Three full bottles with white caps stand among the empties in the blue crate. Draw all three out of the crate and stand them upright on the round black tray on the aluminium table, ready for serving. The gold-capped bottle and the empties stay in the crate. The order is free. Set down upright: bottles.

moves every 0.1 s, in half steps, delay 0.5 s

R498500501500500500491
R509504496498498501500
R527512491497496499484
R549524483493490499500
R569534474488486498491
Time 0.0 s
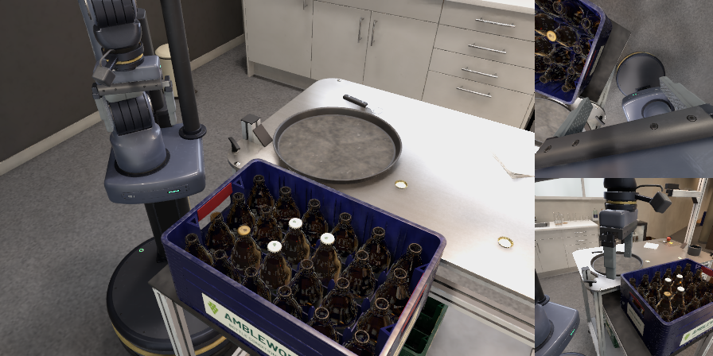C540 R433613428500600500401500484110e397558505

R585540470485480495500
R589540469483476494491
R589542469480474493500
R589542469479472491490
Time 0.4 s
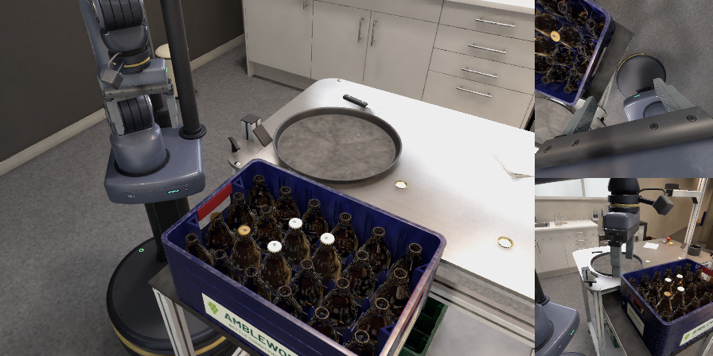C540 R439616426501600497402500480092e399558503

R585540470480472488500
R585540470480472488491
R585542470480472488500
R588542471481472486497
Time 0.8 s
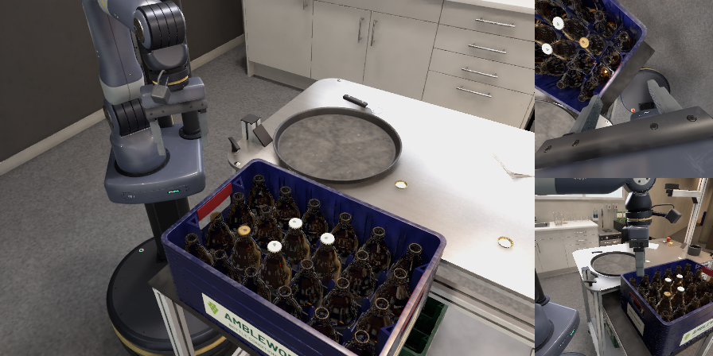C540 R458625420505599485407500464074e404559496

R588544473481472486500
R588546471484474487500
R586550472486478486500
R582552474488480487500
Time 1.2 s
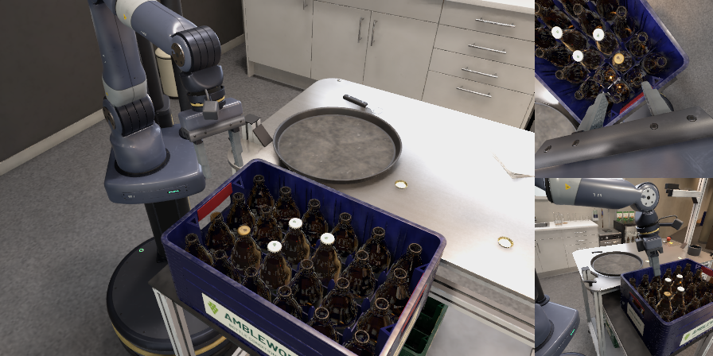C540 R477634413517595474416500446057e411561490

R564544481492486490500
R543534485
R523520493497498497500
hold
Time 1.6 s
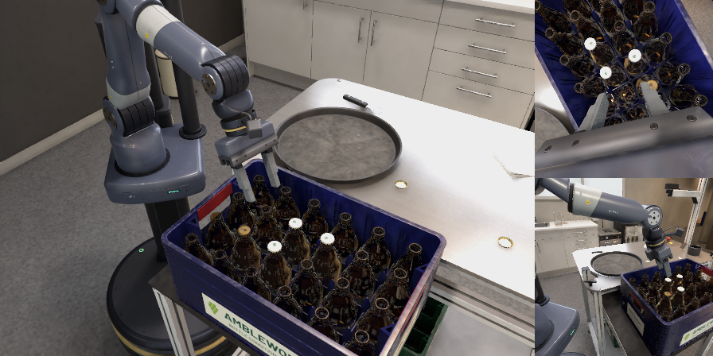C540 R497645407531589468428500431054e421564482

R498498501
hold
hold
hold
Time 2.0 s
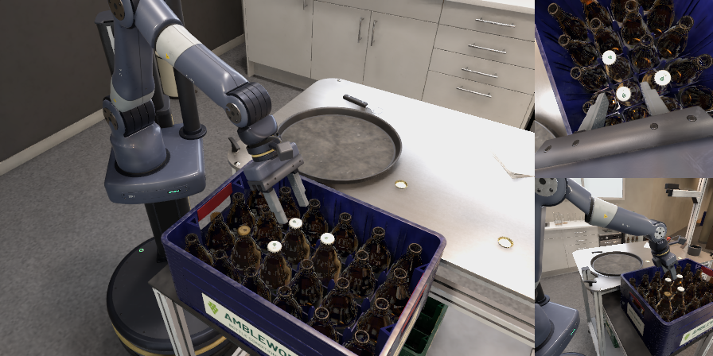C540 R508653404536587466432500427054e428569477

hold
R496496500
R494496500
hold
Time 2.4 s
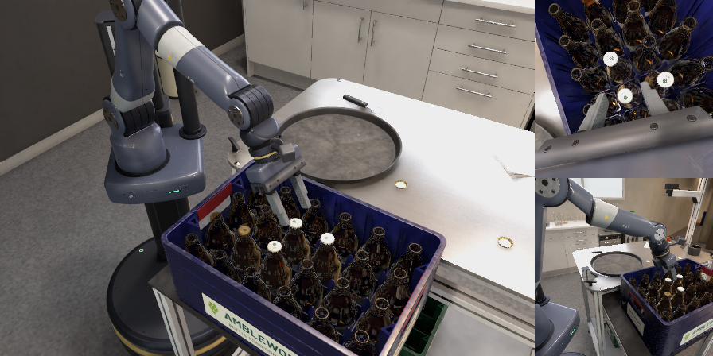C540 R508653404537587466432500426054e428569477

hold
R499500503
R503512503
R507528501
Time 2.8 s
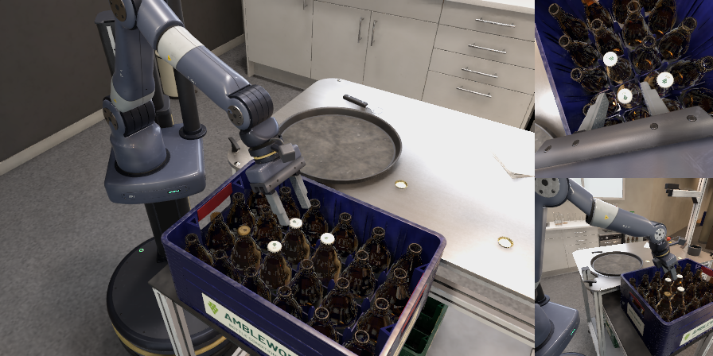C540 R508653404537587466432500426054e428568477

R505538502
R501538502500500500460
R498528501500500500460
R498518501500500500460
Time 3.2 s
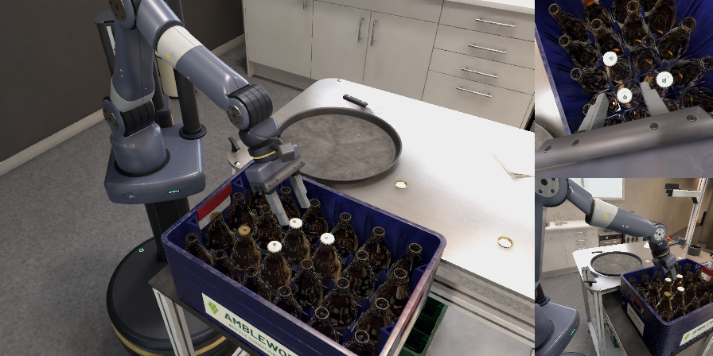C540 R508654404537586466432500426054e429569477

R496508501500500500460
hold
hold
hold
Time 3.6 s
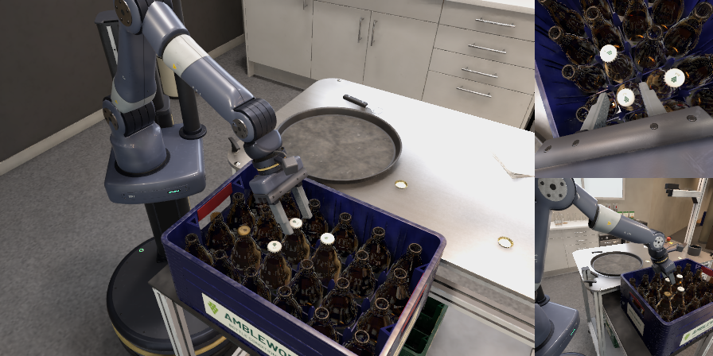C540 R509662404537587466432500426041e432571474

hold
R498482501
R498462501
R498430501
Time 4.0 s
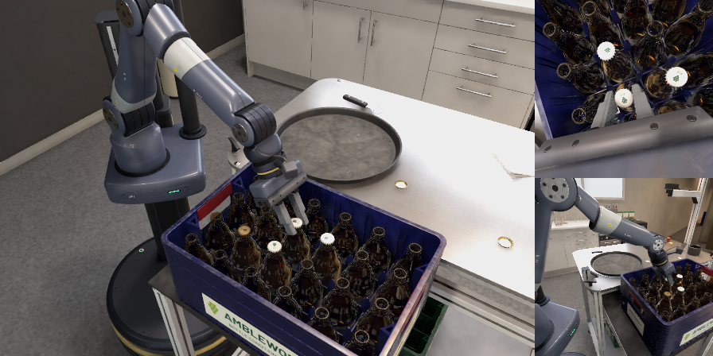C540 R509663404537587466432500427028e432571474

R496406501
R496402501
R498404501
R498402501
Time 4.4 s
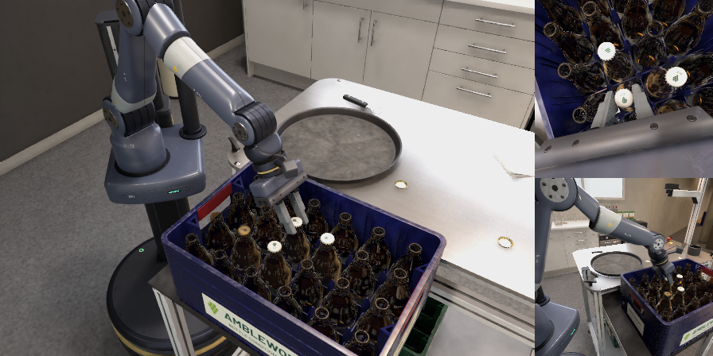C540 R509660404536587466432500426030e431570475

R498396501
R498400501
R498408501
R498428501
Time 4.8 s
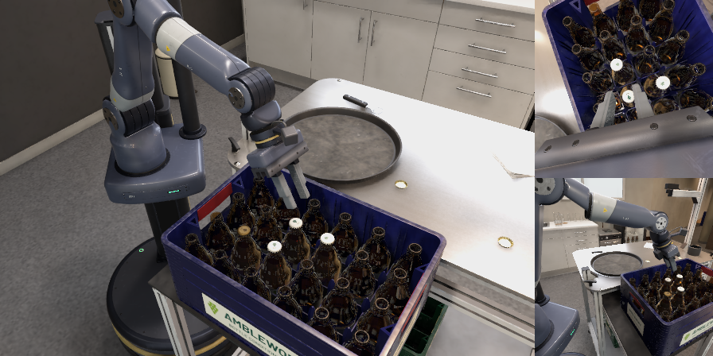C540 R509639405537587466432500426029e426567479

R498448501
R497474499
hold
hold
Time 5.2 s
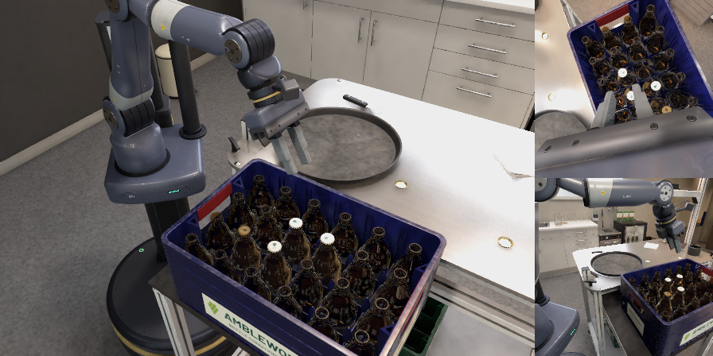C540 R509618405537587466432500426029e424566481

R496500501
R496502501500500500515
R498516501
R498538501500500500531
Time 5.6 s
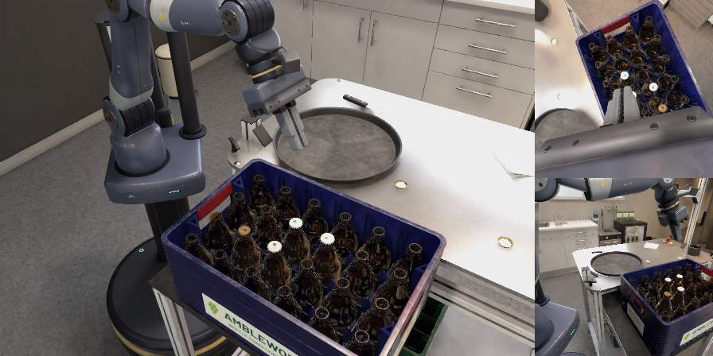C540 R509611404537587466432500426000e424566481

R498562501
R499582498499498498529
R499594498
R497596499500500500519
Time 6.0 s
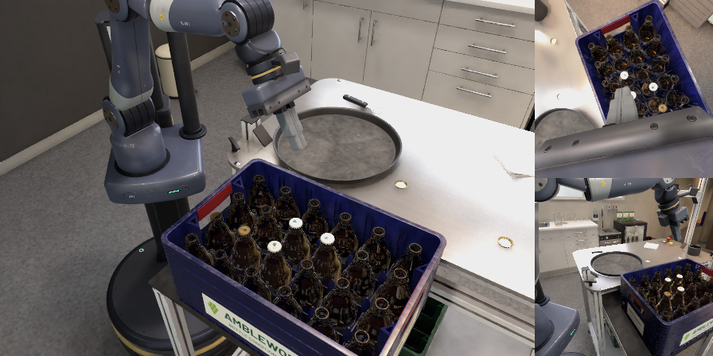C540 R509613404537587466432500426008e424566481

R498592501
R500588500
R498566501
R498546501
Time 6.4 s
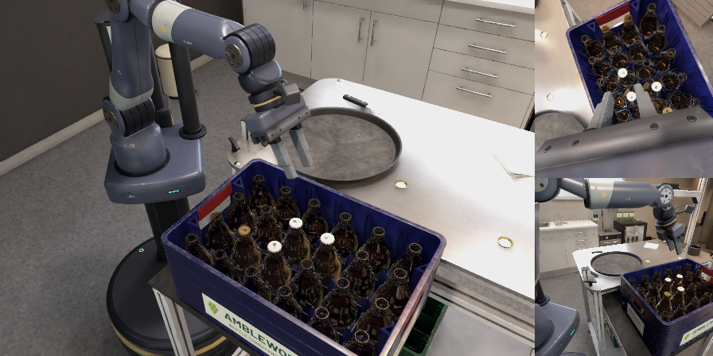C540 R510630404537586466433500426044e425566480

R498520501
R496506501
hold
hold
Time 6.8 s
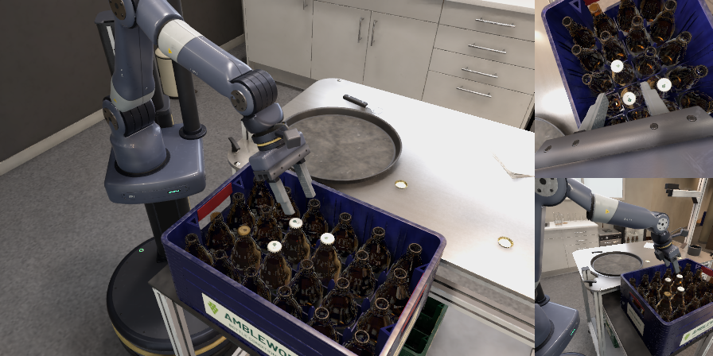C540 R510649404537587466433500426054e429569477

R498516501
R497534503
R497544503
R496544501500498500460
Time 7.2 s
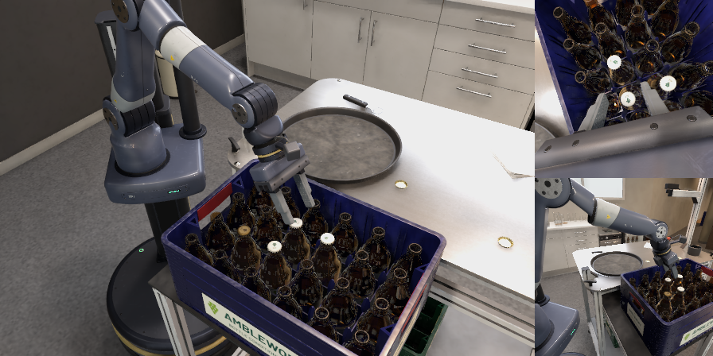C540 R510652404537587466433500426054e429569476

R496536501500498500460
R496522501500500500460
R498508501499500498460
hold
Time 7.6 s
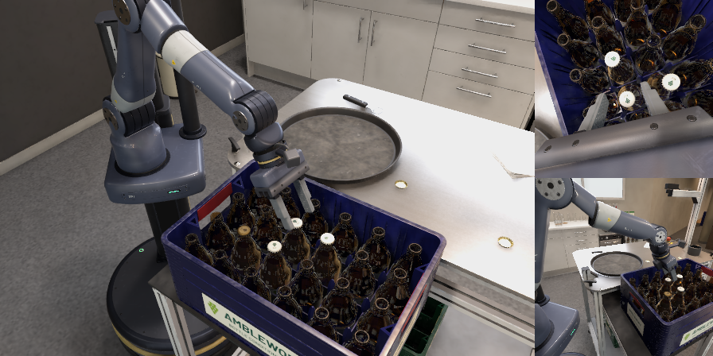C540 R510658404537587466433500426054e431570475

hold
R498488501
R498474501
R498452501
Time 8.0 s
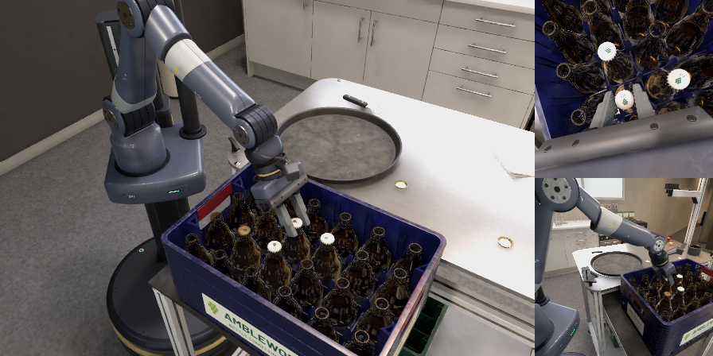C540 R510664404537587466433500425029e432572473

R496434501
R497416503
R499404503
R498398501
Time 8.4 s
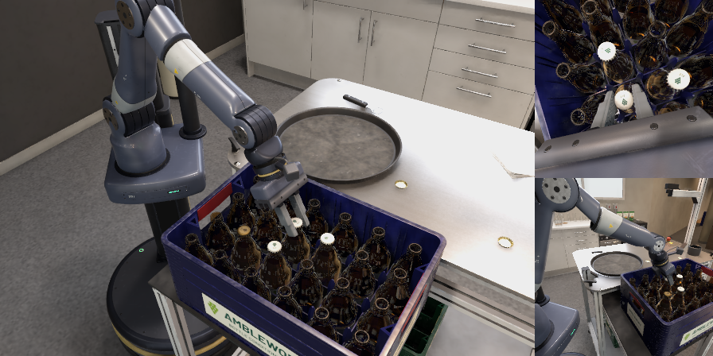C540 R510661404537587467433500425028e432571474

R496396501
R496396501
R496402501500502500500
R498412501
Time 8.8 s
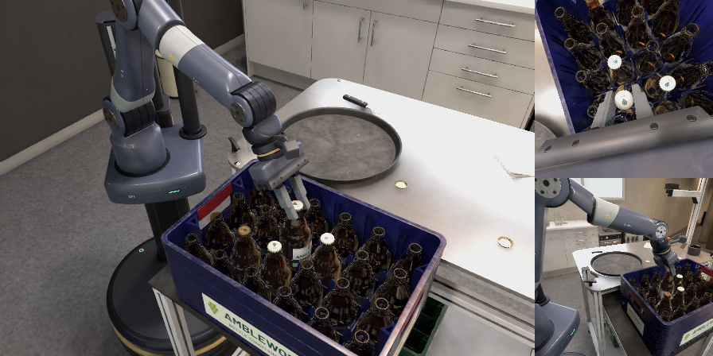C540 R510646404537587466433500425028e428568478

R498426501500500500500
R496444501
R496460501
R497478503
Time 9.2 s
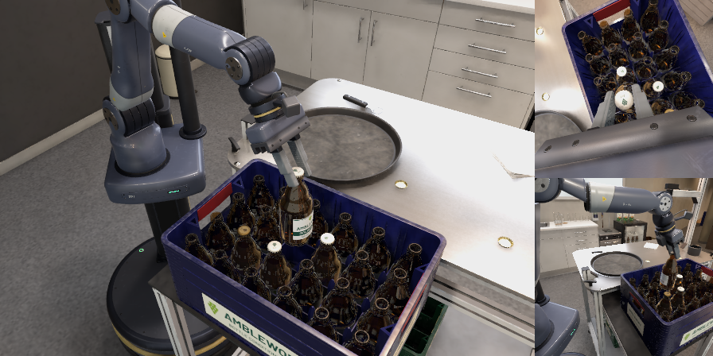C540 R510625404537587467433500426028e425566480

R499490503
hold
hold
hold
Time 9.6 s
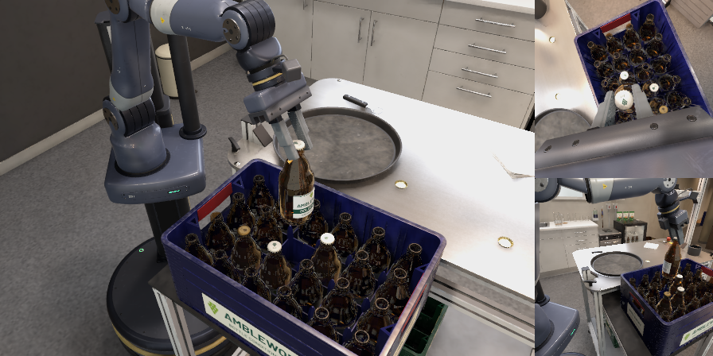C540 R510612404537587467433500426028e425566480

R501496519500498500500
R509496539500496500500
R520494565499492498500
R526494582499488498500
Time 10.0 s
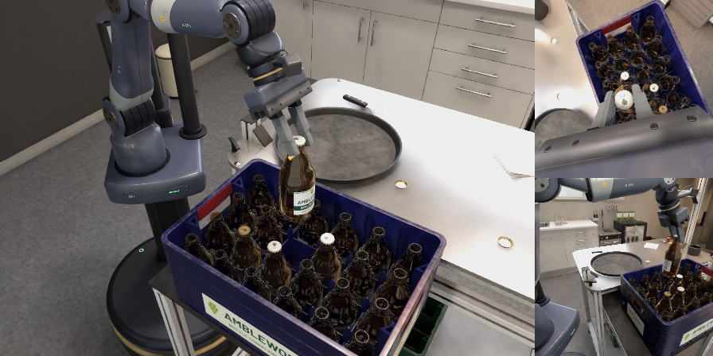C540 R510612404537587467433500426028e425566480

R530494596500484500500
R532494601500480500500
R535494603502478499500
R533496599502478499500
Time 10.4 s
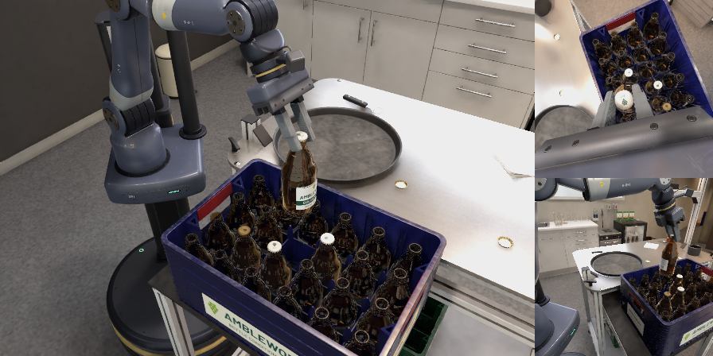C540 R512612412538587468435500424028e424565484

R533496603502476499500
R533496605500474500500
R532494601500474500500
R532496601500474500500
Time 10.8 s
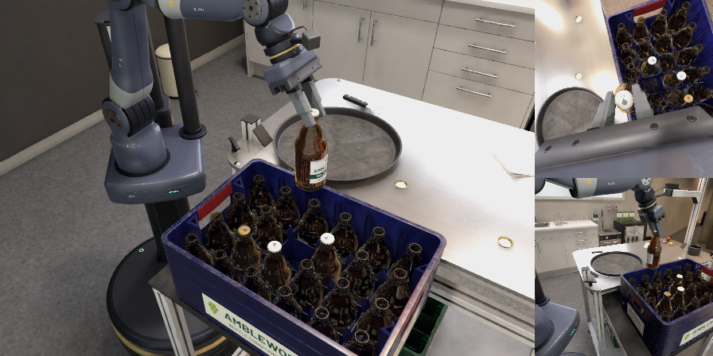C540 R520612433542587473446500416028e422563491

R533496603502474499500
R535496603502474499500
R533496599502476499500
R532498601499476498500
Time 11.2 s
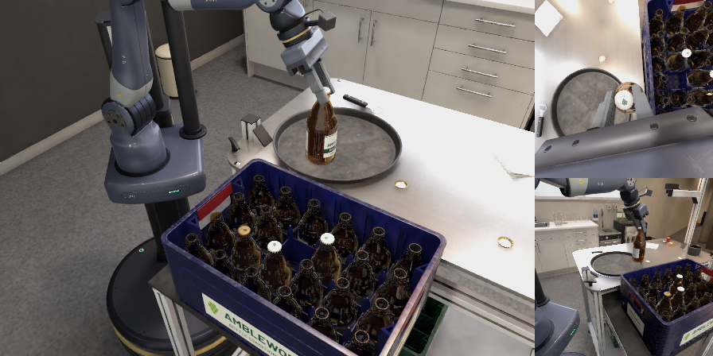C540 R528612455546587481463500407028e421562496

R531502600499478498500
R531512600502480499500
R530526591502482499500
R526538582502484499500
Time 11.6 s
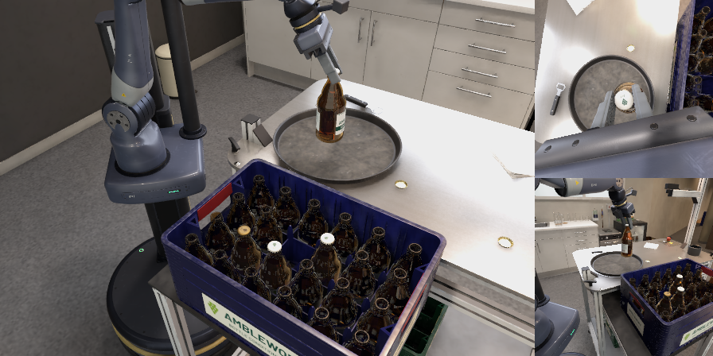C540 R536612477549587491481500402028e424562500

R518554562500488500500
R510564541499492498500
R504560522
R499550509
